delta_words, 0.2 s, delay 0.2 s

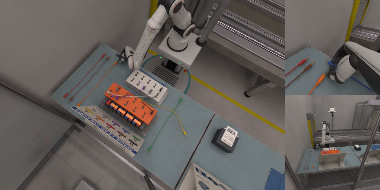R -121 1114 735, -53 84 15, 26 -1 97, 1, tips 25 49 155, 26 80 158, 9 61 105, -14 57 94, -30 55 84. Base. Camera 1113, 5 94 35, 100 -5 0

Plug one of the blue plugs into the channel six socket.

R up 2 away 1 tipaway 0 close 1t500505497i501494497m500499495r500500495l501501495 B500500500
